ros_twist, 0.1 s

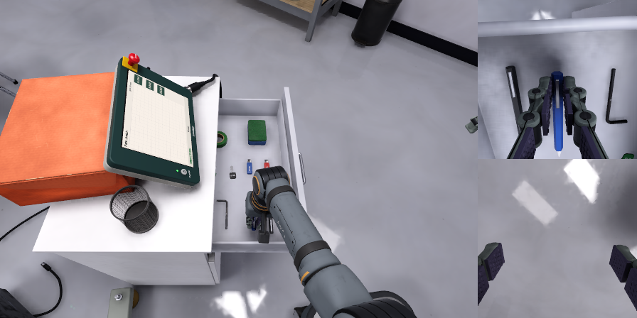R 531 -216 289, 0 0 -100, 0 100 0, 106. L 440 377 53, -5 9 -99, 15 99 8, 11. Camera 208 475 789, 52 -10 -85, -13 -99 3

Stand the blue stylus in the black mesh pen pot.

right_twist: {linear: {x: 0.000, y: 0.000, z: 0.000}, angular: {x: 0.00, y: 0.00, z: 0.00}}
right_gripper: {position: 0.106}
left_twist: {linear: {x: 0.008, y: 0.051, z: 0.140}, angular: {x: 0.49, y: 0.40, z: -0.53}}
left_gripper: {position: 0.000}
